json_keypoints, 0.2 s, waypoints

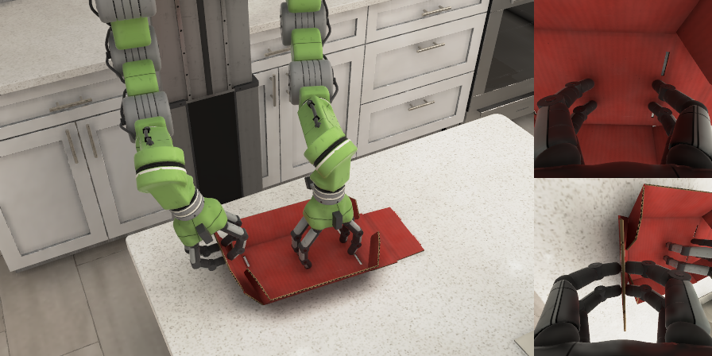R 477 -170 84, 3 37 -93, 6 93 37, 2, tips 18 -10 130, 18 9 131, -18 9 131, -18 -10 131. L 497 38 17, 1 0 -100, 6 100 0, 80, tips 19 48 147, 18 -48 146, -18 -48 146, -18 48 146. Base. Camera 1230 -398 923, -71 30 -64, 41 91 -3
{"right": {"points": [473.8, -213.5, 195.8, 476.5, -179.9, 80.2, 477.9, -159.3, 88.3], "thumb": [17.9, -9.6, 130.2], "index": [18.4, 8.5, 131.1], "middle": [-18.4, 8.6, 131.3], "ring": [-18.4, -9.6, 130.8]}, "left": {"points": [495.7, 38.2, 137.1, 500.0, 87.8, 16.9, 493.6, -12.4, 17.2], "thumb": [18.9, 48.1, 146.7], "index": [18.4, -48.4, 146.2], "middle": [-18.4, -48.3, 146.5], "ring": [-18.4, 48.1, 146.2]}, "base": [0.0, 0.0, 0.000]}

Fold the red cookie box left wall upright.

{"right": {"points": [477.8, -193.9, 234.7, 479.1, -178.1, 114.5, 481.3, -144.3, 124.1], "thumb": [17.9, -18.1, 129.6], "index": [18.4, 18.0, 130.1], "middle": [-18.4, 18.1, 130.2], "ring": [-18.4, -17.6, 129.8]}, "left": {"points": [494.6, 38.7, 123.1, 497.3, 92.4, 3.1, 490.6, -14.6, 3.0], "index": [18.4, -54.6, 147.4], "middle": [-18.4, -48.4, 146.9], "ring": [-18.4, 50.5, 147.2]}}
